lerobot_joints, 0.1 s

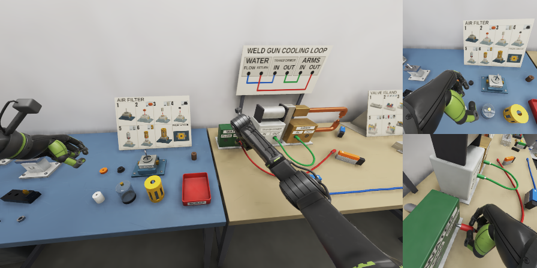R joints 64 19 -42 63 17 -99 119, 674 -260 53, 40 21 -89, 1 -97 -23, 2, tips 16 36 106, 19 61 108, 6 45 63, -10 43 56, -22 42 51. L joints 37 73 -6 119 79 -87 69, 441 331 218, 11 -50 -86, -90 -42 13, 19, tips 17 -23 107, 17 -70 108, 6 -43 74, -10 -40 66, -21 -39 59. Torso joints 381. Base. Head -4 34. Camera 111 -5 519, 83 -6 -56, -7 -100 0
{"right_j1.pos": 63.6, "right_j2.pos": 19.2, "right_j3.pos": -42.4, "right_j4.pos": 63.2, "right_j5.pos": 17.0, "right_j6.pos": -99.1, "right_j7.pos": 118.6, "right_grip.pos": 2, "right_thumb_x.pos": 15.9, "right_thumb_y.pos": 35.6, "right_thumb_z.pos": 106.3, "right_index_x.pos": 18.6, "right_index_y.pos": 61.2, "right_index_z.pos": 108.3, "right_middle_x.pos": 6.3, "right_middle_y.pos": 44.7, "right_middle_z.pos": 62.6, "right_ring_x.pos": -10.1, "right_ring_y.pos": 43.3, "right_ring_z.pos": 56.0, "right_little_x.pos": -22.0, "right_little_y.pos": 41.8, "right_little_z.pos": 50.6, "left_j1.pos": 36.9, "left_j2.pos": 73.5, "left_j3.pos": -5.9, "left_j4.pos": 119.1, "left_j5.pos": 78.9, "left_j6.pos": -86.6, "left_j7.pos": 69.4, "left_grip.pos": 20, "left_thumb_x.pos": 16.7, "left_thumb_y.pos": -22.8, "left_thumb_z.pos": 106.7, "left_index_x.pos": 16.8, "left_index_y.pos": -70.4, "left_index_z.pos": 107.5, "left_middle_x.pos": 6.2, "left_middle_y.pos": -43.3, "left_middle_z.pos": 74.0, "left_ring_x.pos": -9.9, "left_ring_y.pos": -40.2, "left_ring_z.pos": 65.7, "left_little_x.pos": -21.1, "left_little_y.pos": -39.1, "left_little_z.pos": 59.5, "t1.pos": 381.1, "forward.pos": 0.0, "left.pos": 0.0, "turn_left.pos": 0.0, "pan.pos": -4.0, "tilt.pos": 34.0}

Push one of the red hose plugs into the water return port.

{"right_j1.pos": 64.6, "right_j2.pos": 18.4, "right_j3.pos": -42.4, "right_j4.pos": 60.8, "right_j5.pos": 16.8, "right_j6.pos": -98.0, "right_j7.pos": 118.1, "right_grip.pos": 0, "right_thumb_x.pos": 20.2, "right_thumb_y.pos": 56.1, "right_thumb_z.pos": 91.7, "right_index_x.pos": 22.1, "right_index_y.pos": 42.3, "right_index_z.pos": 95.6, "right_middle_x.pos": 6.3, "right_middle_y.pos": 44.7, "right_middle_z.pos": 63.2, "right_ring_x.pos": -10.2, "right_ring_y.pos": 43.5, "right_ring_z.pos": 55.8, "right_little_x.pos": -21.1, "right_little_y.pos": 41.3, "right_little_z.pos": 51.4, "left_j1.pos": 36.9, "left_j2.pos": 73.5, "left_j3.pos": -5.9, "left_j4.pos": 119.1, "left_j5.pos": 78.9, "left_j6.pos": -86.6, "left_j7.pos": 69.4, "left_grip.pos": 20, "left_thumb_x.pos": 16.5, "left_thumb_y.pos": -22.7, "left_thumb_z.pos": 105.9, "left_index_x.pos": 16.6, "left_index_y.pos": -70.3, "left_index_z.pos": 107.5, "left_middle_x.pos": 6.2, "left_middle_y.pos": -43.6, "left_middle_z.pos": 73.2, "left_ring_x.pos": -9.9, "left_ring_y.pos": -40.1, "left_ring_z.pos": 65.4, "left_little_x.pos": -21.6, "left_little_y.pos": -39.1, "left_little_z.pos": 59.4, "t1.pos": 381.2, "forward.pos": 0.1, "left.pos": 0.1, "turn_left.pos": 0.0, "pan.pos": -3.9, "tilt.pos": 34.0}
